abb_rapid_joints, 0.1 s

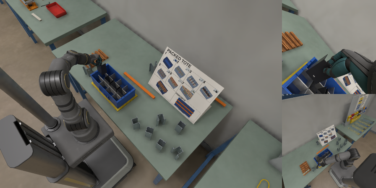R joints -59 -1 -1 126 -62 42 96, 356 275 196, 16 -2 -99, 98 8 16, 0, tips 12 33 104, 17 44 105, 5 43 106. Torso joints 585. Base. Camera 61 -450 1031, 36 39 -85, 74 -67 0
MoveAbsJ [-58.6,-0.9,-1.0,126.4,-61.8,42.2,96.3], vmax, fine, tool0;
g_MoveTo 0.0;
Set_thumb [11.8,33.0,103.6];
Set_index [16.7,44.0,104.7];
Set_middle [4.8,42.9,105.5];
Set_torso [584.7];
Set_base [0.0,0.0,0.0];

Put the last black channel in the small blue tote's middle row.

MoveAbsJ [-58.6,0.3,-0.8,128.1,-66.5,40.8,100.4], vmax, fine, tool0;
Set_thumb [11.6,46.1,98.5];
Set_index [16.9,35.8,100.6];
Set_middle [3.5,36.2,102.1];
Set_base [0.0,-0.2,0.0];
